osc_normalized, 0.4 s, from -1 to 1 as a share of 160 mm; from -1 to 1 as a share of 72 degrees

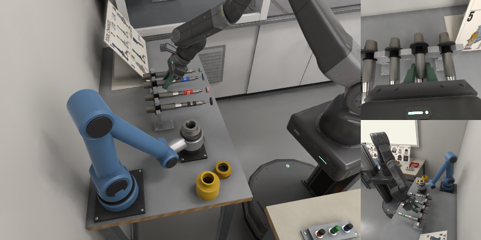R 539 -482 103, 56 -11 -82, -21 -98 -1, 26. Camera 728 299 758, -20 -64 -75, -93 36 -6

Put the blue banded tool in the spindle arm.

[-0.092, 0.034, 0.492, -0.074, 0.024, 0.056, 1.00]
